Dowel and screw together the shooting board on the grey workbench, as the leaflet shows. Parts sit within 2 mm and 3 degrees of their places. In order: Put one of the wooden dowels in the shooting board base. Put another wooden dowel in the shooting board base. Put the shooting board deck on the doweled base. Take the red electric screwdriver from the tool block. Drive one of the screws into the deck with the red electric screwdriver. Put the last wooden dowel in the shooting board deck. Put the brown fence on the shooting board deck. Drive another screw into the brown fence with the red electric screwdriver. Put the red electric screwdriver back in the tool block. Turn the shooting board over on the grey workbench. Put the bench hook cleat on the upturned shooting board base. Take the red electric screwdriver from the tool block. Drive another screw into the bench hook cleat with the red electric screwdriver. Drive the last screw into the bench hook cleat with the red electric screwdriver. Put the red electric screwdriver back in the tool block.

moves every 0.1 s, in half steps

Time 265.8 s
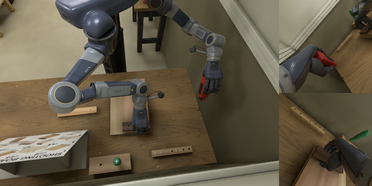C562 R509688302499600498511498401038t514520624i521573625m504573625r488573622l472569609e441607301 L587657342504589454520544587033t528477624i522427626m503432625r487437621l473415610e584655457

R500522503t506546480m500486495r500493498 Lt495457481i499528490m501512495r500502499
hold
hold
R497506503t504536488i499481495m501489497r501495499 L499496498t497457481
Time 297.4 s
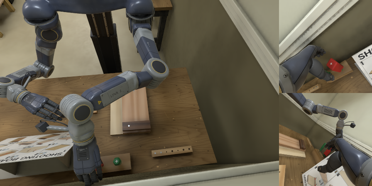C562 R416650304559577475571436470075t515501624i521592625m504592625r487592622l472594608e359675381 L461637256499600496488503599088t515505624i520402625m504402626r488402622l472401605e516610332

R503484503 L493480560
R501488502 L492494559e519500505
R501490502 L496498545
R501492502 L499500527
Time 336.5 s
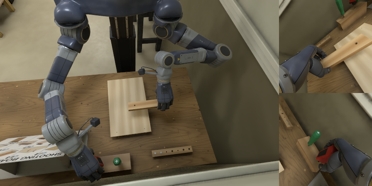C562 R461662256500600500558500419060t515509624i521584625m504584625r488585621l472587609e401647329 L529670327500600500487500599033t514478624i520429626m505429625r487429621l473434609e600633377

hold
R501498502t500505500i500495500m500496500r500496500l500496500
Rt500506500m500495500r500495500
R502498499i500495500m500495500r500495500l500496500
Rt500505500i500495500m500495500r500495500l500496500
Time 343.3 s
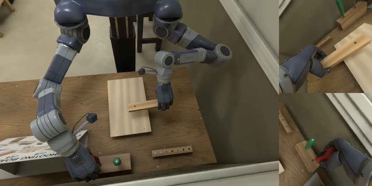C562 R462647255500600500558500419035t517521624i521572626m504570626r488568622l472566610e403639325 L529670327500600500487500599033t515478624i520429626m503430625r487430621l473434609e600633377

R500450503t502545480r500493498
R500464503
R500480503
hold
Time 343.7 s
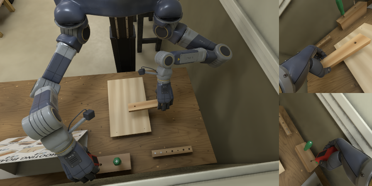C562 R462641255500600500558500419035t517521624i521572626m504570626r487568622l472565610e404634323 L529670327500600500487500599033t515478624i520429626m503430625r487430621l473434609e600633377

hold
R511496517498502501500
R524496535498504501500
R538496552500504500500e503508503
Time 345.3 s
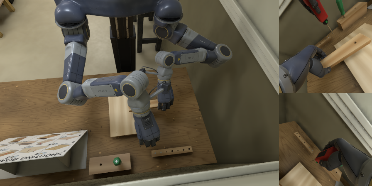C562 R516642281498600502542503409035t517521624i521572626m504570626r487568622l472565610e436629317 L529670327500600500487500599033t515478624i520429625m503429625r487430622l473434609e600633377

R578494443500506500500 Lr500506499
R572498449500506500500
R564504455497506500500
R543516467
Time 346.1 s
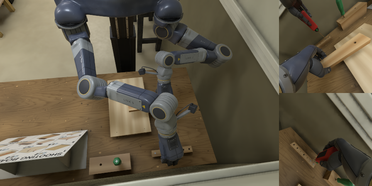C562 R534650268498600502538503408035t515520624i521571626m504570626r487569622l472565610e456623321 L529670327500600500487500599033t515478624i520429625m503430625r487430622l473434609e600633377

hold
hold
hold
Lt502456481
hold
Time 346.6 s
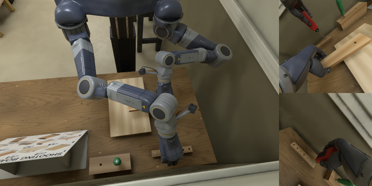C562 R534650268498600502538503408035t515520624i521571626m504570626r487569622l472565610e456624321 L529670327499600500487500599033t515478624i520429625m503430625r487430622l473434609e600633377

R494496502
hold
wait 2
R499498506
R502498509501500502500t503546480i499473491r501492498
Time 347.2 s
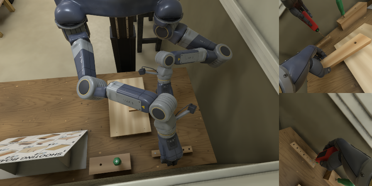C562 R534650268498600502538503408035t515520624i521571626m504570626r487569622l472565610e456624321 L529670327499600500487500599033t514478624i520430625m503430625r487430622l473434609e600633377

R502498509
hold
hold
hold
R498500501
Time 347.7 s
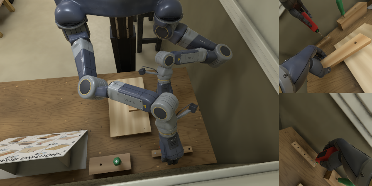C562 R535651269497600503538503408035t515521624i522571626m504570626r488569622l472565610e457624322 L529670327499600500487500599033t514478624i520430625m503430625r487430622l473434609e600633377

R498502501
R500504503
R498502504
R498500501
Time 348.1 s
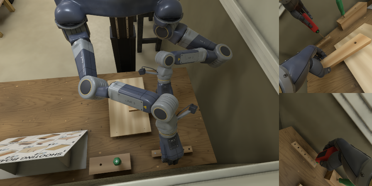C562 R535652269497600503538503408035t515521624i522571626m504570626r488569622l472565610e457624322 L529670327499600500487500599033t514478624i520430625m503430625r487430622l473434609e600633377

R497500500
hold
R495498504t504546480m500484494
R494498505
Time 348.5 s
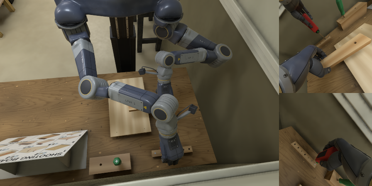C562 R535652269497600502538503408035t515521624i522571626m504570626r488569622l472565610e457625322 L529670327500600500487500599033t514478624i520430625m503430625r487430622l473434609e600633377

R495498507
R499498506
hold
R500500503
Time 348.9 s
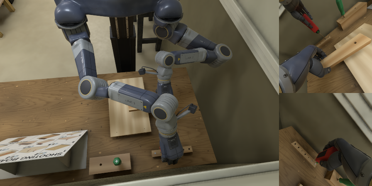C562 R535652269497600502538503408035t515521624i522571626m504570626r488569622l472565610e457625322 L529670327500600500487500599033t514478624i520430625m503430625r487430622l473434609e600633377

R496502501
R496504501
R496506501
hold
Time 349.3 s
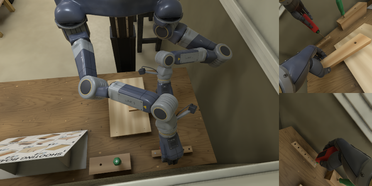C562 R535653269497600502538503408035t515520624i522571626m504570626r488569622l472565610e457625322 L529670327500600500487500599033t514478624i520430625m503430625r487430622l473434609e600633377

hold
R497500503
R497494503
R497484503e497488500
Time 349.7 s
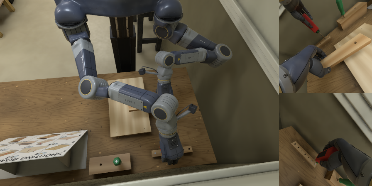C562 R535653269497600502538503408035t515520624i522571626m504570626r488569622l472565610e457625322 L529670327499600500487500599033t514478624i520430625m503430625r487430622l473434609e600633377

R495474504e500482497
R495462504e504478499 Lt501456481r501507498
R495456504e506476501
R497454503e508472501
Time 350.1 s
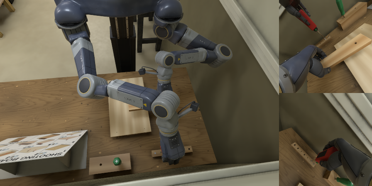C562 R535646269497600502538503408035t515520624i522571626m504570626r488569622l472565610e457621321 L529670327500600500487500599033t513478624i520430625m503430625r487430622l473434609e600633377

R495456504
R485462510
R472472516
R476484512
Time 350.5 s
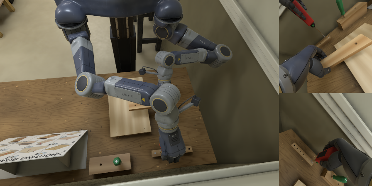C562 R532639271497600502538503408035t515520624i522571626m504570626r488569622l472565610e455618320 L530670327499600500487500599033t513478624i520430625m503430625r487430622l473434609e600633377

hold
hold
hold
hold
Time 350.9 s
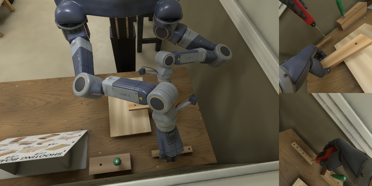C562 R531638271497600503538503408035t515520624i522571626m504570626r488569622l472565610e455618320 L530670327499600500487500599033t513478624i520430625m503430625r487430622l473434609e600633377

hold
R476490512499498498500 L489500496t504456481r500506498e495494494
R454486520499496498500 L482502491501500502500
R432490525500490500500 L476506486
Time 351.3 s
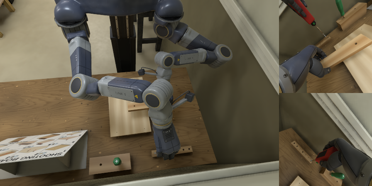C562 R527637273498600502540502408035t515520624i522571626m504570626r488569622l472565610e449619319 L528670326499600500487500599033t513478624i520430625m503430625r486430622l473434609e599632375

R418496529500486500500 L472508485503500500500
R409496534500484500500t505546480 L468506480503500500500
R407496538500482500500e412536500 L464506475503500503500
R408494540502482499500e413532505 L461508472503500503500
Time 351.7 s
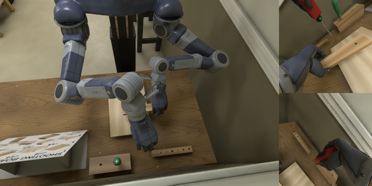C562 R508637279498600501550502414035t516520625i522571626m503570626r488568622l472565610e431627317 L521672321498600503487497599033t513478624i520430625m503430625r486430621l473434609e594634366

R405494539502482499500e418530511 L459512472503500503500
R404496538500482500500e420532517 L456512472503500503500
R406496537500482500500e424532524 L455512470503500503500
R406496537500482500500e428532529 L457512473504500502500
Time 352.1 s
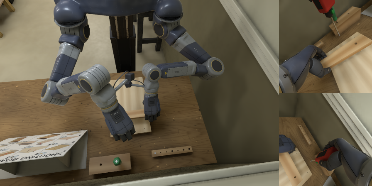C562 R488636287499600500561501421035t517520625i522571626m503570626r488568622l472565610e413635321 L512675314496600506487494599033t513478624i520430625m503430625r486430621l473434609e586636357

R404496535500482500500e429530533 L464510475
R406498537503482500500e428526536 L472512479501500502500
R408498537503482500500e418512542 L480516483
R410498536500482500500e409500550 L487520487500500503500
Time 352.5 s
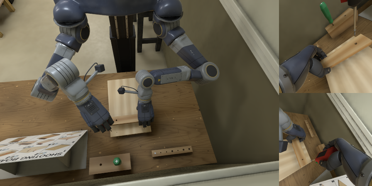C562 R469636293500600500570500429035t517520625i522571626m503570626r488568622l472565610e396640329 L506678309496600508488492599033t513478624i520430625m503430625r486430621l473434609e580636352

R412498534500482500500t502546480m501485495e415500554 L490522490
R426498530500486500500e434502549 L494522492
R445498525500490500500e448494543 L498520494
R466498518500492500500e463494531 L503518495
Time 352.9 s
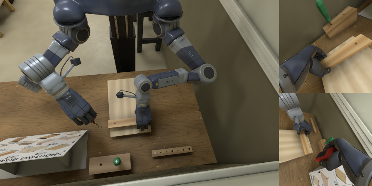C562 R450637300500600499578499438035t517520625i522571626m504570626r488568622l472565610e381640340 L504684306495600508488492599033t513478624i520430625m503430625r486430621l473434609e579639351

R479496512502494499500 L504512499
R491496508 L503506500
R498496504501500502500
hold
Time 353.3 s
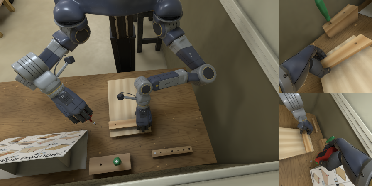C562 R447637302500600500580499440035t517520625i522571626m504570626r488568622l472565610e378640343 L504686305495600508488492599033t513478624i520430625m503430625r486430621l473434609e579640352

R501498502
hold
hold
R503496503 L503498503t505456481
R505496503
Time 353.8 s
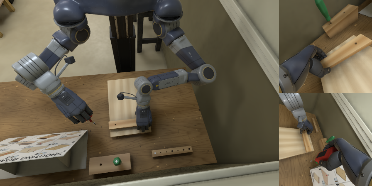C562 R447637301500600500580500440035t517520625i522571626m504570626r488568622l472565610e378640342 L504686305495600507488492599033t514478624i520430625m503430625r486430621l473434609e579640352

Rt501546479i498472490 L503498503
R503498503
hold
hold
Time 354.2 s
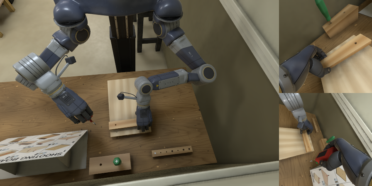C562 R448637302500600500580500440035t516521624i519572626m503570626r488568622l472565610e379640342 L505686306495600507488492599033t514478624i520430625m503430625r486430621l473434609e579640352

L502500490
L505502478500500500500
L504502473
L504502473e494490489
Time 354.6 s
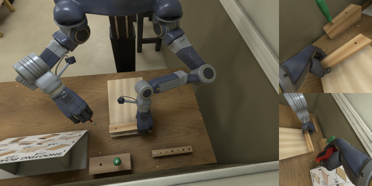C562 R448637301500600500580500440035t516521624i519572626m503570626r488568622l472565610e379640342 L505687301495600508488492599033t514478624i520430625m503430625r486430621l473434609e578640351

Rt500545480i501472491 L502502477500502500500e495490491
L503504485
L502504493
L502506499
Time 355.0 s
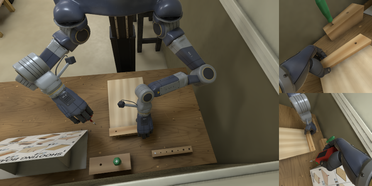C562 R448637301500600500580500440035t514520624i521571626m504570626r488569622l472565610e379640342 L506688297495600508489491599033t514478624i520430625m503430625r486430621l473434609e578639350

L501506502
L501506502
hold
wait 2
Rt504546480i499474491m501485494 L503498503
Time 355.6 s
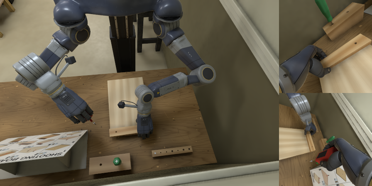C562 R448637302500600500580500440035t514520624i521571626m504570626r488569622l472565610e379640342 L506689297495600508488492599033t514478624i520430625m503430625r486430621l473434609e578639351

hold
L503500503
L503502503500500500500
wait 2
R517492496500492500500
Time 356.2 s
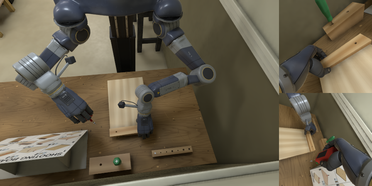C562 R448637302500600500580500440035t514520624i522571626m504570626r488569622l472565610e379640342 L506689297495600508489492599033t514478624i520430625m503430625r486430621l473434609e578639351

R534488490500484500500 L503502503
R550482485501476502500
R562480480501470502500
R568478475501466502500
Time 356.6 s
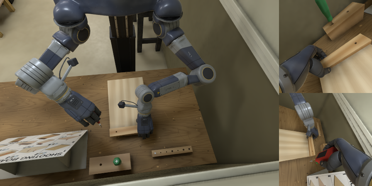C562 R458634298500600501589501454035t514520624i522571626m504570626r488569622l472565610e385636334 L506689297495600508489492599033t514478624i520430625m503430625r486430621l473434609e578639351

R569476474504464502500
R566478476504464502500e555460454
R560484479501468502500t505546480e550468464 Lr501504499
R546500483500476500500e541486477
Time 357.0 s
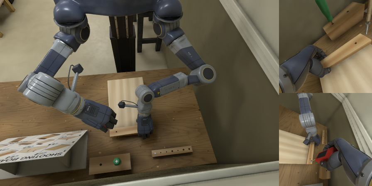C562 R472630292497600503598503480035t514520624i522571626m504570626r488569622l472565610e398628324 L506689297495600508489492599033t514478624i520430625m503430625r486430621l473434609e578639351

R532516492500484500500e525502490
R516526497
R505528503
R499516506
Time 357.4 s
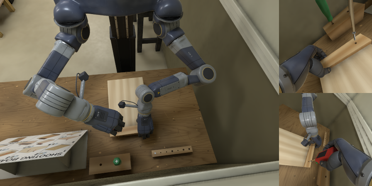C562 R477636291497600503599503487035t515520624i522571626m504570626r488569622l472565610e401630323 L506689297495600508488492599033t514478624i520430625m503430625r487430621l473434609e578639351

R500504503
hold
hold
hold
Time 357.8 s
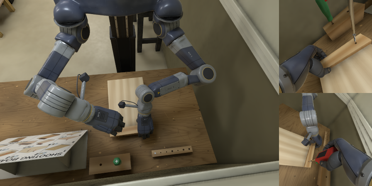C562 R477637291497600503599503487035t515520624i522571626m504570626r488569622l472565610e401631323 L506689297495600508488492599033t514478624i520430625m503430625r487430621l473434609e578639351

R500500503 Ll499500500
R500504503
R500508503
R501508504
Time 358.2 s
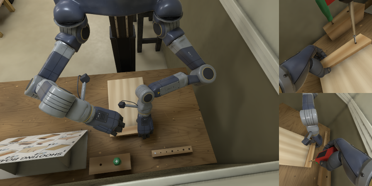C562 R476639291497600503599503487035t515520624i522571626m504570626r488569622l472565610e400632324 L506689297495600508488492599033t514478624i520430625m503430625r487430621l472434609e578639351

R501508504
R500506503
R500506503
R501508504
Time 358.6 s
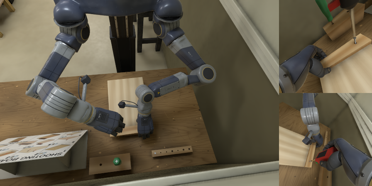C562 R476641291497600503599503487035t515520624i522571626m504570626r488569622l472565610e400633324 L506689297495600508488492599033t514478624i520430625m503430625r487430621l472434609e578639351

R501510504t505546480i498473491r500492497
R500508503
R500508500
R501508502
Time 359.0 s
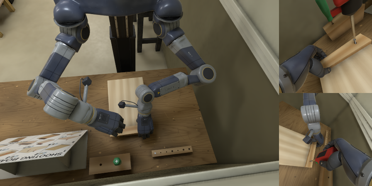C562 R476643291497600503599503487035t516520624i522571626m504570626r487568621l472565610e400635325 L506689297495600508488492599033t514478624i520430625m503430625r487430621l472434609e578639351

R501504504
R499500506
R501498504
R503498500
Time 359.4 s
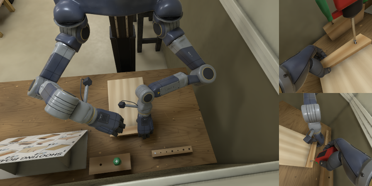C562 R477644291497600503599503487035t516520624i522571626m504569626r487568621l472565610e400636325 L506689297495600508488492599033t514478624i520430625m503430625r487430621l472434609e578639351

R502498499
R497498500
hold
R498498504
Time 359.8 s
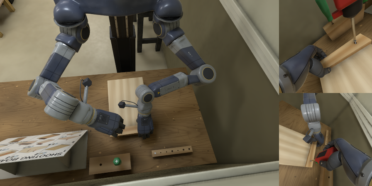C562 R476644291497600503599503487035t517520624i522571626m504569626r487568621l472565610e400636325 L506689297495600508488492599033t514478624i520430625m503430625r487430621l472434609e578639351

hold
R501498504
R503498503
hold
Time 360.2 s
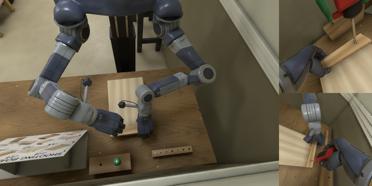C562 R476645291497600503599503487035t517520624i522571626m504569626r487568621l472565610e400636326 L506689297495600508488492599033t514478624i520430625m503430625r487430621l472434609e578639351

hold
hold
R500500503
R500506503
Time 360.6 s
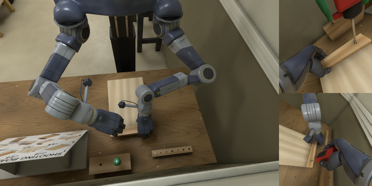C562 R476645291497600503599503487035t517520624i522571626m504569626r487568621l472565610e400636326 L506689297495600508488492599033t514478624i520430625m503430625r487430621l472434609e578639351

R500510503
R500512503
hold
Rt502546480r501494498
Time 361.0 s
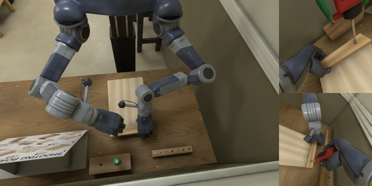C562 R476645292498600503599503487035t516520624i522571626m504569625r487568621l472565610e400637326 L506689297495600508488492599033t514478624i520430625m503430625r487430621l472434609e578639351

hold
hold
hold
hold
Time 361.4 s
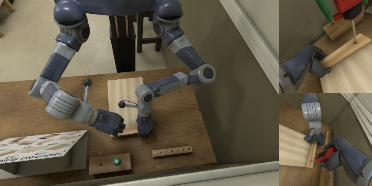C562 R476645291497600503599503487035t514520624i522570626m504570625r488569621l472565610e400637326 L506689297495600508488492599033t514478624i520430625m503430625r487430621l472434609e578639351

hold
hold
hold
Rt506547480r501493498
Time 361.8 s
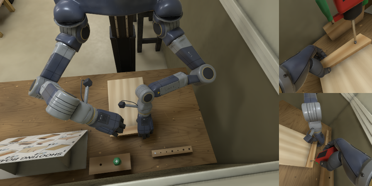C562 R476646291497600503599503487035t514520624i522570626m504570626r488569621l472565610e400637326 L506689297495600508488492599033t514478624i520430625m503430625r487430621l472434609e578639351

hold
hold
hold
hold
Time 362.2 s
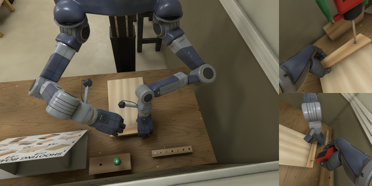C562 R476646291497600503599503487035t514520624i522570626m504570626r489569621l472565610e400637326 L506689297495600508488492599033t514478624i520430625m503430625r487430621l472434609e578639351

hold
hold
hold
Lt503456481i501527490m502515495r500504500l499500500
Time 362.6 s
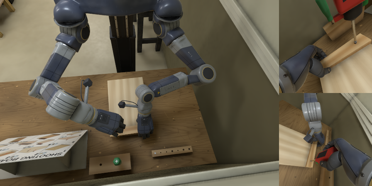C562 R476646291497600503599503487035t514520624i522570626m504570626r489569621l472565610e400637326 L506689297495600508488492599033t514478624i520430625m503430625r487430621l472434609e578639351

hold
hold
Rt507547480r500494498 L498502501500500500500i498525491r500505499l499500500
hold
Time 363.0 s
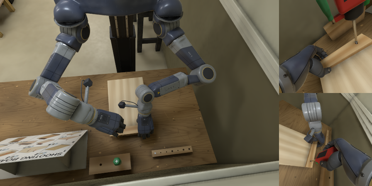C562 R476646291497600503599503487035t515520624i522570626m504570626r488569621l472565610e400637326 L506689297496600508488492599033t515478624i524430625m505430625r487430622l471434609e578639351

hold
hold
Lr500506499l501500500
hold
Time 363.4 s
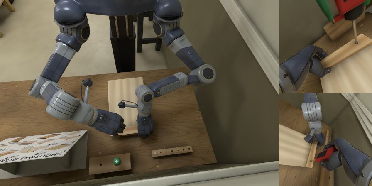C562 R476646291497600503599503487035t515520624i522570626m504570625r488569621l472565610e400637326 L506689297496600508488492599033t515478624i524430625m505430625r486430622l471434609e578639351

hold
hold
hold
Li497525491l501501500
